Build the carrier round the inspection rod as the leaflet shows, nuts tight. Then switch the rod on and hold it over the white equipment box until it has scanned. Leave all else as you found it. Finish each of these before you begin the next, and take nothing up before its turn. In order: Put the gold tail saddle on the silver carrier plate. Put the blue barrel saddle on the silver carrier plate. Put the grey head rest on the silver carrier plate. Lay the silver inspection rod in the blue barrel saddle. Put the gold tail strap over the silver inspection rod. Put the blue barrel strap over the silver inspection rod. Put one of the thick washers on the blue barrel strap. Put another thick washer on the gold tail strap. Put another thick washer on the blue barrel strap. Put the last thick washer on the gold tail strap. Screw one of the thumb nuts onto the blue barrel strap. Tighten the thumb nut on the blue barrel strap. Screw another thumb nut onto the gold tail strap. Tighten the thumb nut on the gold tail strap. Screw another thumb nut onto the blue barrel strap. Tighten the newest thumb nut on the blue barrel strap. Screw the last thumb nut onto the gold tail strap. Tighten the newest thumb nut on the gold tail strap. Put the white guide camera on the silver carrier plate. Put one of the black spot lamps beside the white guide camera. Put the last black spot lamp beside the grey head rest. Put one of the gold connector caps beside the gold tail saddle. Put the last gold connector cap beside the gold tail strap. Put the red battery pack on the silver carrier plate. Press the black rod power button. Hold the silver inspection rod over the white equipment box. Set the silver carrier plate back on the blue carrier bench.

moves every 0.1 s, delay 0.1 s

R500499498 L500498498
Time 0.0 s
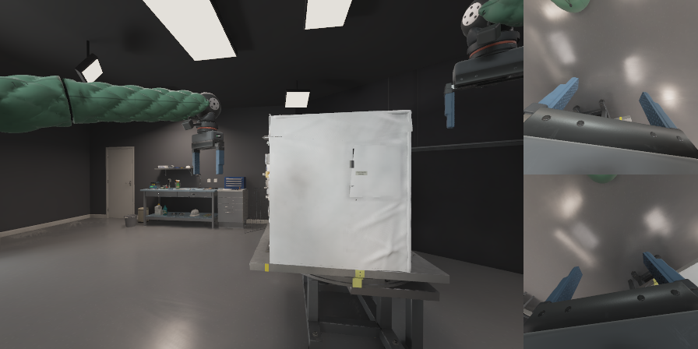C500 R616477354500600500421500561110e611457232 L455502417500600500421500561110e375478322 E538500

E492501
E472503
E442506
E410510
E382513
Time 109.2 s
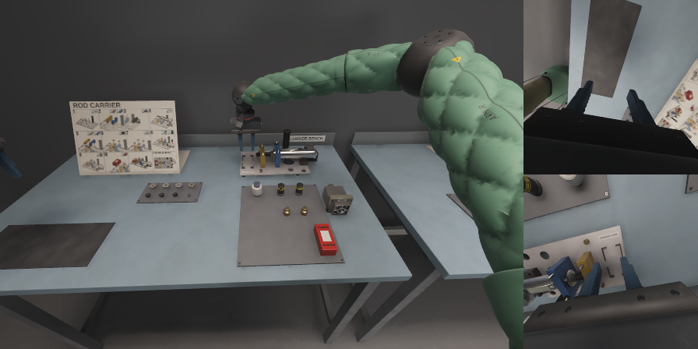C538 R482612428500600500400500495035e584520359 L342586343500600500493500600062e306552223 E500538

R457506468e465506506
R456506469e464507505
R457506469e462506504
R456506468e461506503
R457505469e460507502
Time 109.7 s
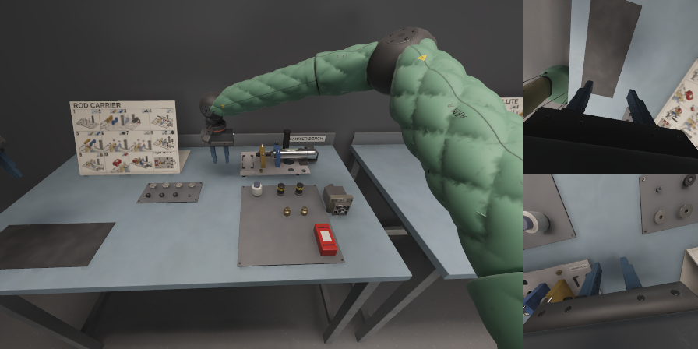C538 R458616411500600500400500495035e568519361 L342586343500600500493500600062e306552223 E500538

R457505469e459508501
R456505469e458509500
R456506469e458510499
R458506470e457511498
R461505471e459511497
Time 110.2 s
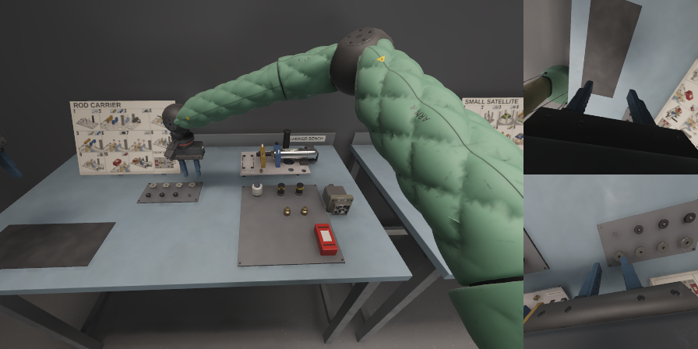C538 R434620395500600500400500495035e548520360 L342586343500600500493500600062e307552223 E500538

R470508477
R483513487
R495511495
hold
hold
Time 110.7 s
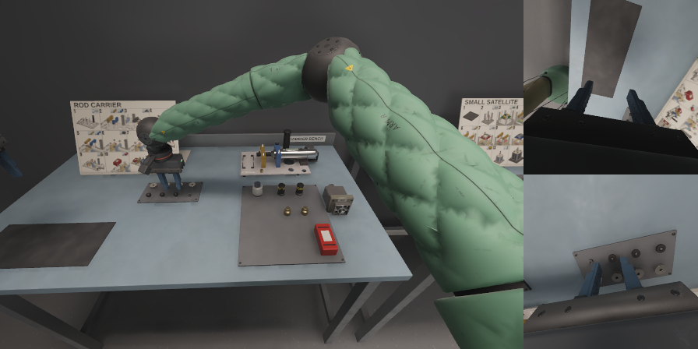C538 R421625386500600500400500495035e537523359 L342586343500600500493500600062e307552224 E500538

hold
hold
hold
R500508502
R499517504
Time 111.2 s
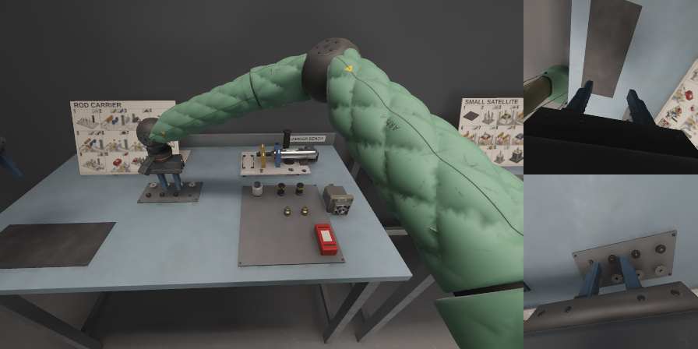C538 R420625385500600500400500495035e537523359 L342586343500600500493500600062e307552223 E500538

R499520502
R500517500
R501510499
hold
hold
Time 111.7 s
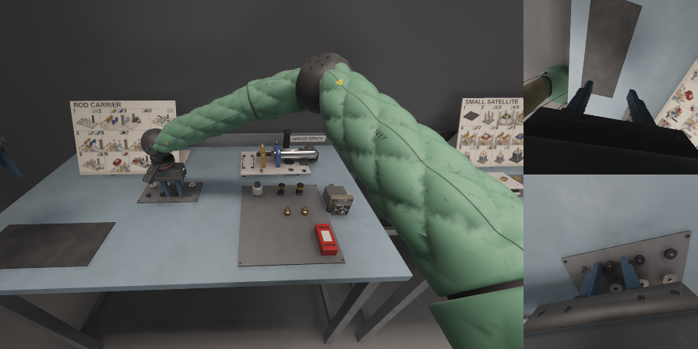C538 R420635387500600500400500495035e534530360 L342586343500600500493500600062e307552223 E500538

R502498499501500500465
hold
hold
hold
hold
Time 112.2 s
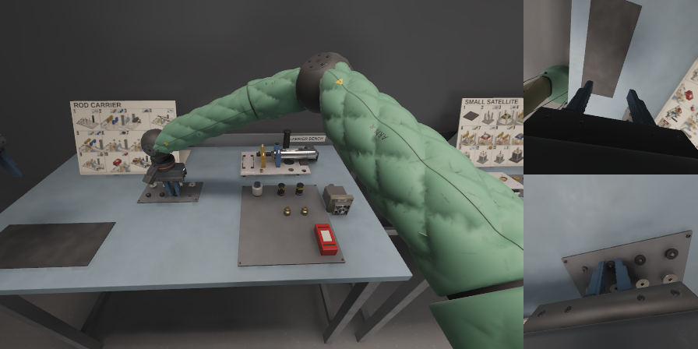C538 R420635387500600500400500495017e534529360 L342586343500600500493500600062e307552223 E500538

hold
R501489499
R502478500e497494498
R506466503e502489498
R513461508e509486498
R524468517e517493501
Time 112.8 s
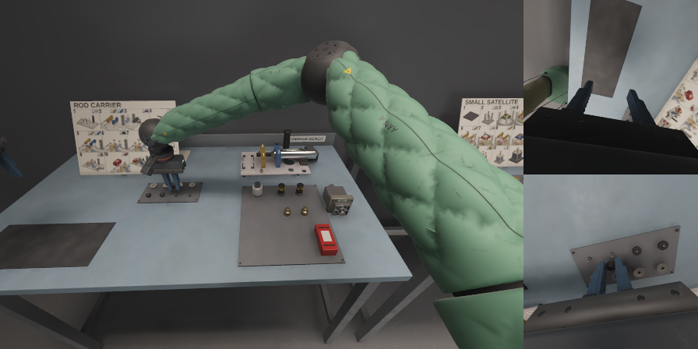C538 R422625388500600501400500495017e537525360 L342586343500600500493500600062e307552223 E500538

R534479525e523499503
R540488530e525503504
R542492531e525505504
R542494531e524507504
R540494530e523508503
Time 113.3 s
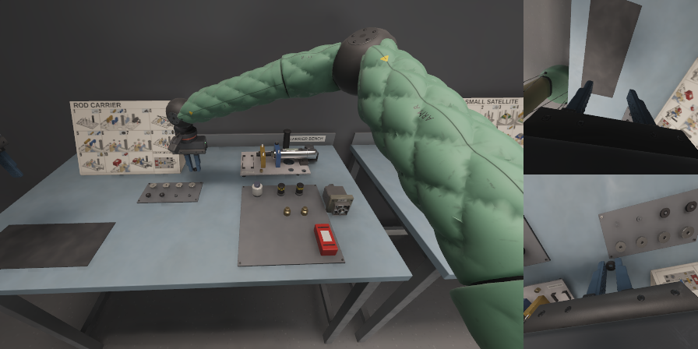C538 R440616403500600500400500495017e552520360 L342586343500600500493500600062e307552223 E500538

R540494530500500500500e521509503
R540494530e519510503
R541493530e518508502
R541494530
R542494531
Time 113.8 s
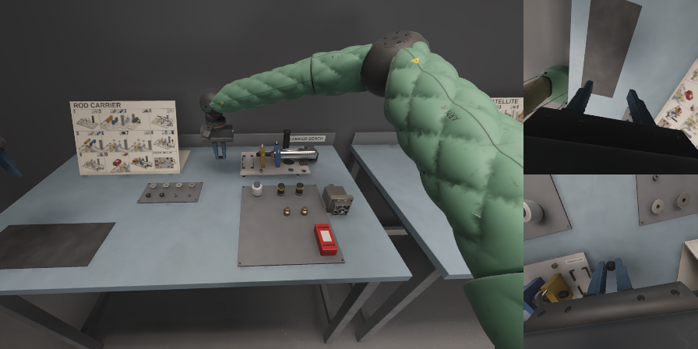C538 R461614420500600500400500495017e567521361 L342586343500600500493500600062e306552223 E500538

R541494530
R541494530
R540494530e509511502
R540494530e507508501
R540494530
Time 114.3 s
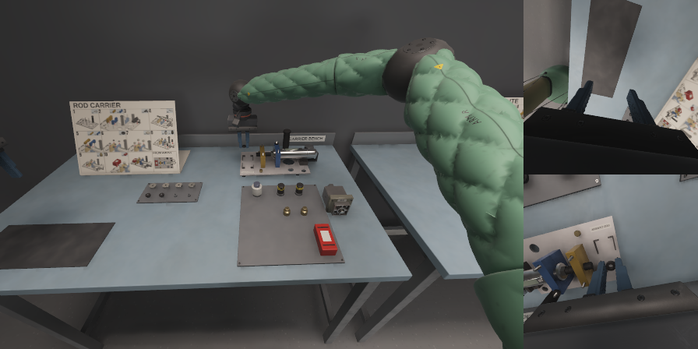C538 R483611437500600500400499495017e580524361 L342586343500600500493500600062e306552223 E500538

R540496529
R534499525
R524506517
R511512506
R503509500
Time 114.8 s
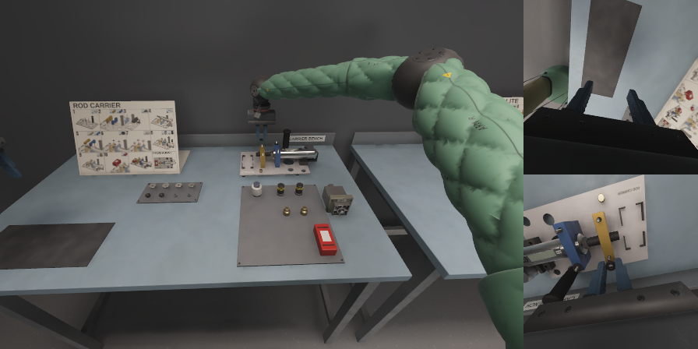C538 R499613450500600500400500495017e586527361 L341586343500600500493500600062e306552222 E500538

hold
R501498499500499500500
hold
R501499499
hold
R501500498
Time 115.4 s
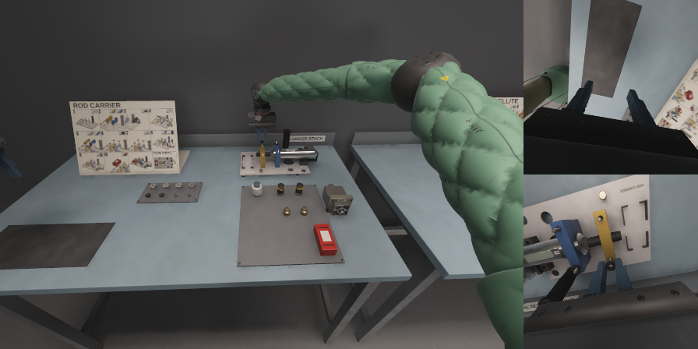C538 R500615451500600500400500494017e586529361 L341586343500600500493500600062e306552222 E500538

R501502497
R501504498
R501504499
R501503499
R501503499
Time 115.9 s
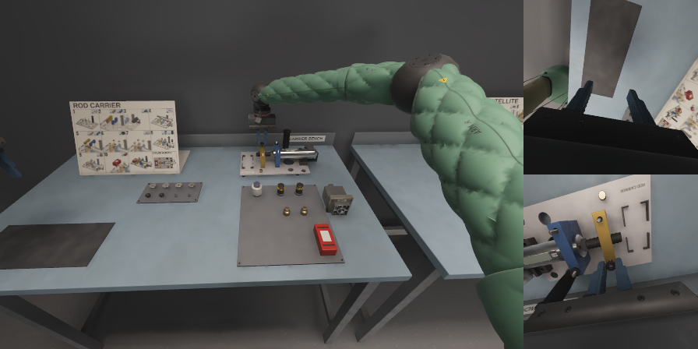C538 R500617450500600500400500494017e586530361 L341586343500600500493500600062e306552222 E500538

R501504499
R501504499
R501504499
R501504499
hold
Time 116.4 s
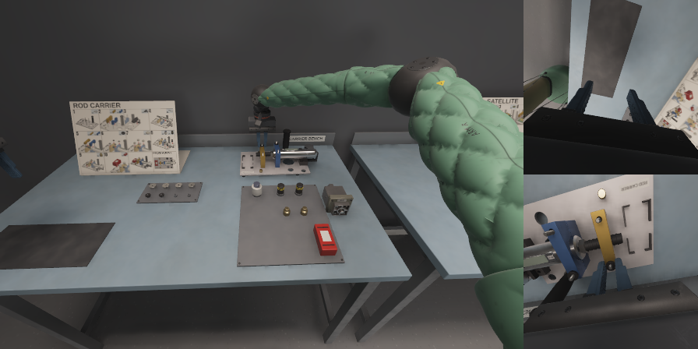C538 R500619450500600500400500494017e586532362 L341586343500600500493500600062e306552222 E500538

hold
R501499499
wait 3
R501498498
hold
R501498499
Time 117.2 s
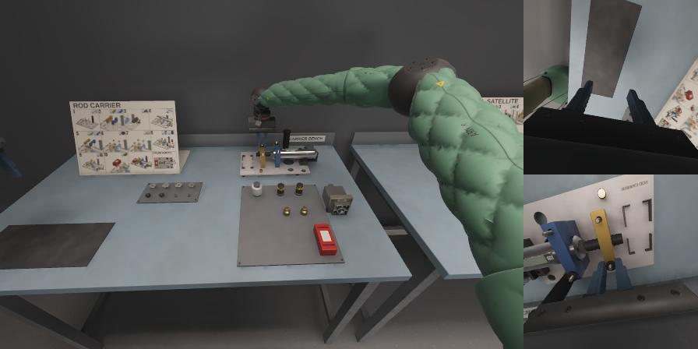C538 R500619450500600500400500494017e586532362 L341586343500600500493500600062e306552223 E500538

hold
R501499499500500500515
R501500499
R501501499
hold
hold
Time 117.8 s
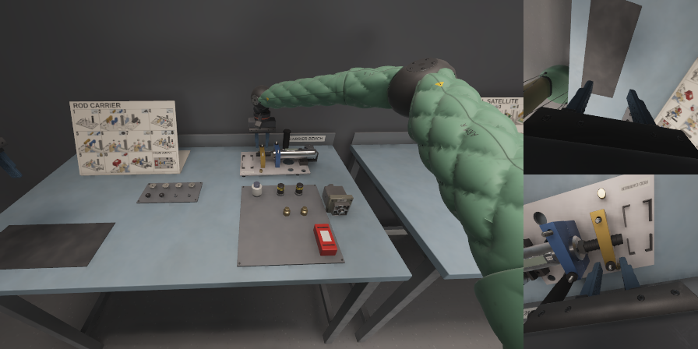C538 R500620450500600500400500494032e586532362 L341586343500600500493500600062e306552222 E500538

hold
R501495498
R500487498
R496479496500500500503
R485478488
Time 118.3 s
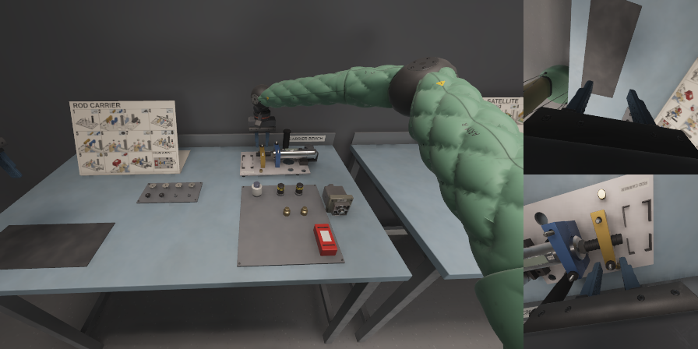C538 R500618450500600500400500494032e586531361 L341586343500600500493500600062e306552222 E500538

R472481479
R463491473
R459500470e473498503
R457505468
R458504469
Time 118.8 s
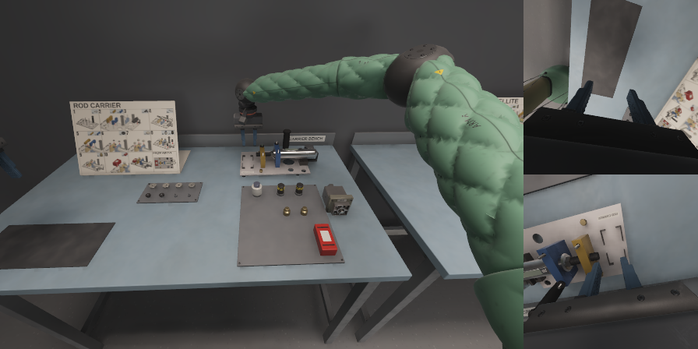C538 R484612439500600500400500494035e580526361 L341586343500600500493500600062e306552223 E500538

R457504468
R459503470500501501500
R458504469e465504503
R458504469e463503502
R457504469e462504501
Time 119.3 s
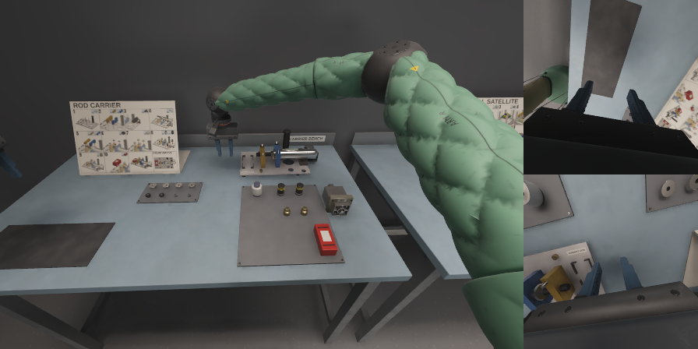C538 R461615423500600500400500495035e567524362 L342586343500600500493500600062e306552223 E500538

R457504468
R459504469
R458504469
R458504470
R458504469
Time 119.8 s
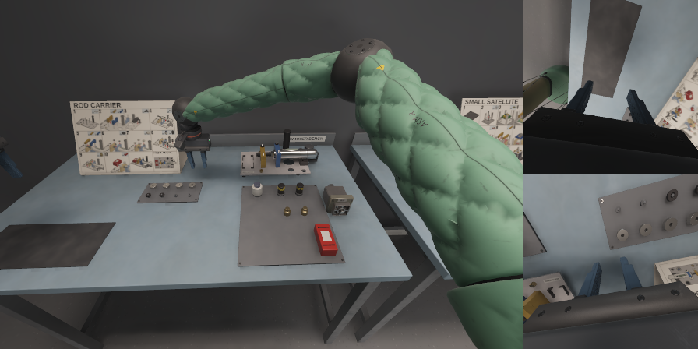C538 R437618407500600500400500495035e551524362 L342586343500600500493500600062e307552223 E500538

R459504469e457508495
R459503470
R459503470
R465505474
R477510483
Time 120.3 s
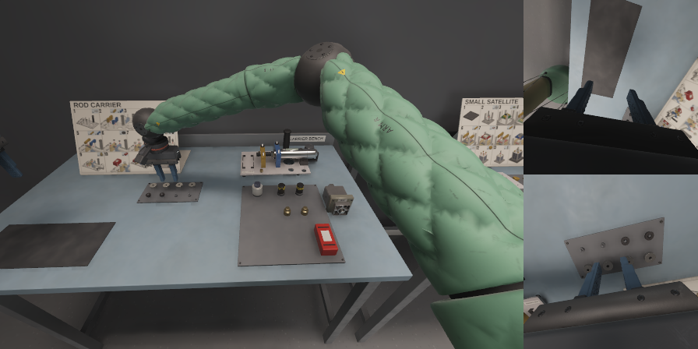C538 R414621390500600500400500495035e532525359 L342586343500600500493500600062e307552223 E500538

R490512491
R498508496
hold
hold
hold
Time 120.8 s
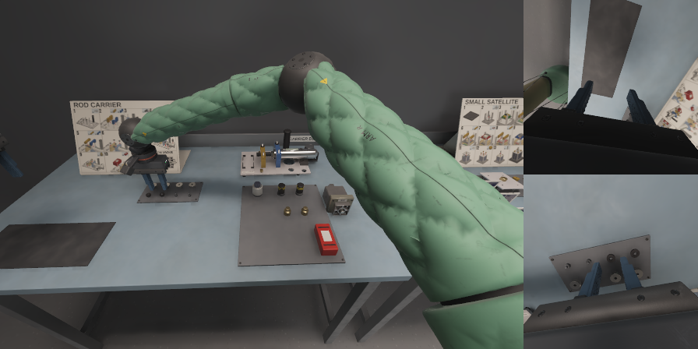C538 R408626386500600500400500495035e525529358 L342586343500600500493500600062e307552223 E500538

hold
R501500500
R501507501
R501515502501500500500
R501519501
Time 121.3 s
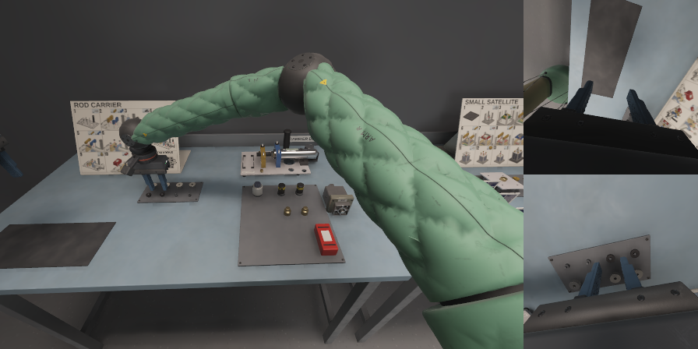C538 R407627386500600500400500495035e525530358 L342586343500600500493500600062e307552224 E500538

R501517500e488517500
R502510499e489511499
Re491508499
hold
R501498499500500500465
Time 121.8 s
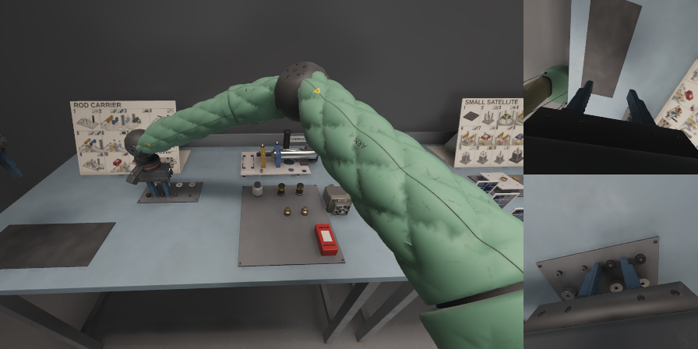C538 R408635386500600500400500495035e524533358 L342586343500600500493500600062e307552223 E500538

hold
hold
hold
hold
hold
R501488499
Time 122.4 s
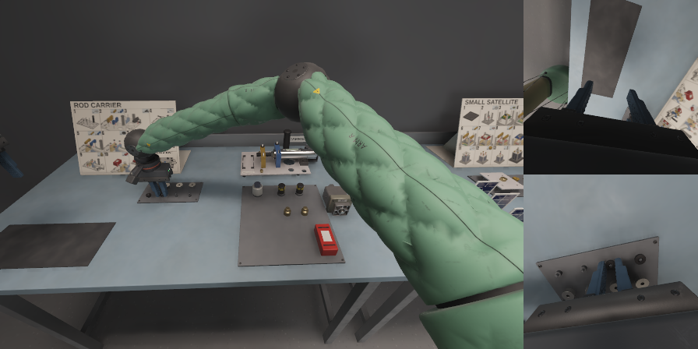C538 R408635387500600500400500495017e523533358 L342586343500600500493500600062e307552223 E500538

R502476499
R509465502
R518460506
R531467512
R542481516e528493505
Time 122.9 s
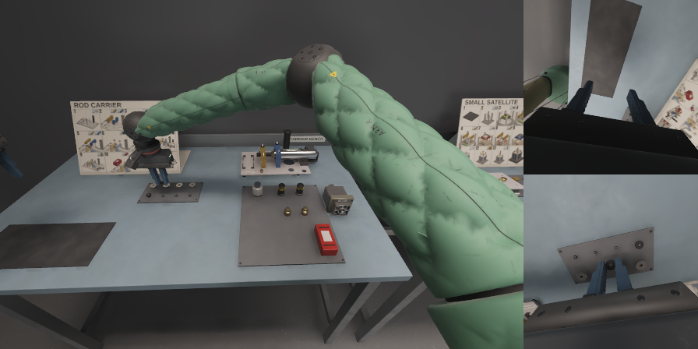C538 R412620389500600501400500495017e529526358 L342586343500600500493500600062e307552223 E500538

R550488520e535494505
R550492520
R550493519
R549493518
R549492519e532501502
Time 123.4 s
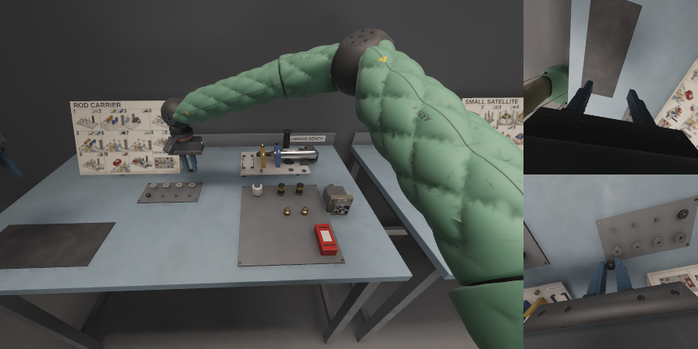C538 R438615400500600500400500495017e551520361 L342586343500600500493500600062e307552223 E500538

R550493520e532501501
R550493520e532502500
R549494519e531505500
R549493519e530505499
R550493519e529504498
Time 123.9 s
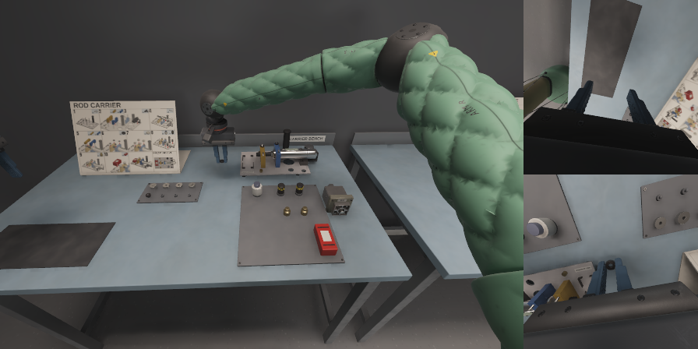C538 R465612411500600500400500495017e573518360 L342586343500600500493500600062e306552223 E500538

R550493519e528504497
R550492520e527505497
R549493520e527506496
R550493520e525506496
R551493519e525506495
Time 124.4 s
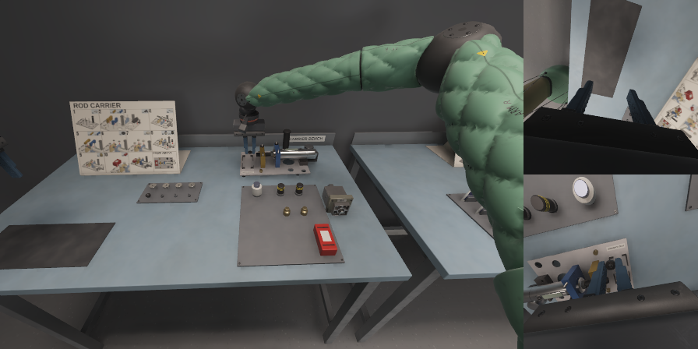C538 R491609422500600500400500495017e593517357 L342586343500600500493500600062e306552223 E500538

R550493519e523507495
R546495518e519508496
R542497517e515509498
R530505512e508512501
R513513504e499513504
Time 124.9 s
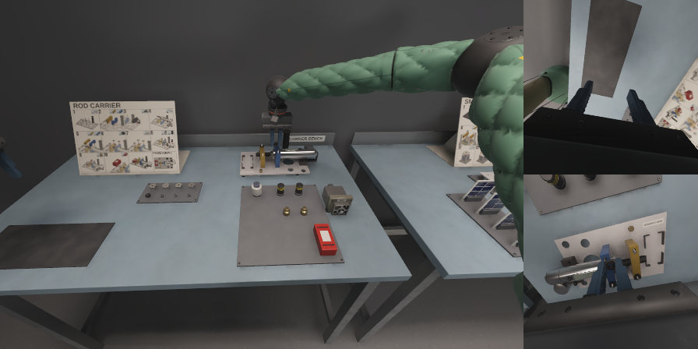C538 R515608433500600500400500495017e608519352 L341586343500600500493500600062e306552223 E500538

R504510500
hold
hold
R502498499
hold
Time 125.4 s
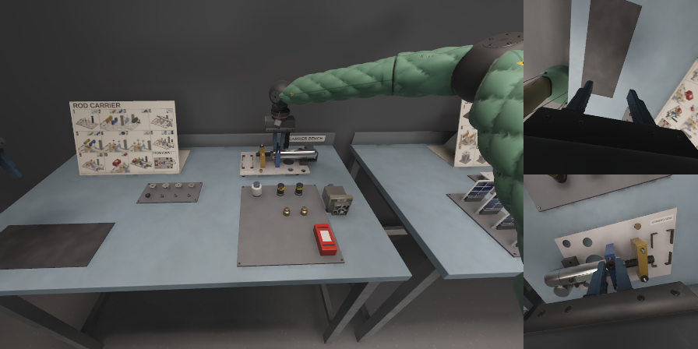C538 R517611433500600500400500495017e610521353 L341586343500600500493500600062e306552222 E500538

hold
R501500499
R501502499
R501504499
R501504499
